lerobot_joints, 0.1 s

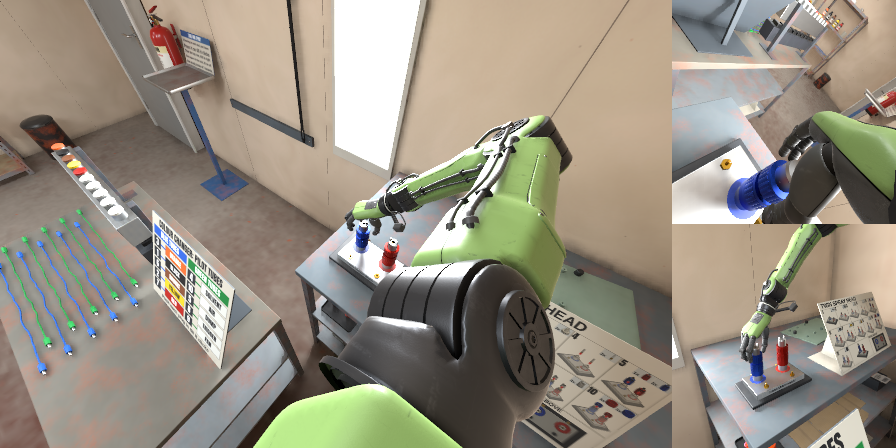R joints -52 88 86 10 69, 353 -532 976, 5 -11 -99, 95 32 2, 61, tips 15 9 124, 23 85 126, 7 85 125, -10 40 66. Torso joints 882. Base. Head -52 50. Camera 97 -61 1633, 39 -51 -77, -79 -61 0
{"j1.pos": -52.1, "j2.pos": 87.7, "j3.pos": 86.1, "j4.pos": 9.8, "j5.pos": 68.8, "grip.pos": 63, "thumb_x.pos": 14.5, "thumb_y.pos": 8.9, "thumb_z.pos": 124.3, "index_x.pos": 23.4, "index_y.pos": 84.7, "index_z.pos": 125.6, "middle_x.pos": 6.8, "middle_y.pos": 84.7, "middle_z.pos": 125.3, "ring_x.pos": -10.0, "ring_y.pos": 40.3, "ring_z.pos": 66.0, "t1.pos": 881.8, "forward.pos": 0.0, "left.pos": 0.0, "turn_left.pos": 0.0, "pan.pos": -52.1, "tilt.pos": 50.0}

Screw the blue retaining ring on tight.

{"j1.pos": -52.2, "j2.pos": 87.7, "j3.pos": 86.1, "j4.pos": 9.6, "j5.pos": 68.9, "grip.pos": 57, "thumb_x.pos": 14.6, "thumb_y.pos": 13.9, "thumb_z.pos": 124.3, "index_x.pos": 23.4, "index_y.pos": 80.7, "index_z.pos": 125.6, "middle_x.pos": 5.8, "middle_y.pos": 79.8, "middle_z.pos": 125.3, "ring_x.pos": -9.9, "ring_y.pos": 40.4, "ring_z.pos": 65.6, "t1.pos": 881.8, "forward.pos": 0.1, "left.pos": 0.0, "turn_left.pos": 0.0, "pan.pos": -52.1, "tilt.pos": 50.0}
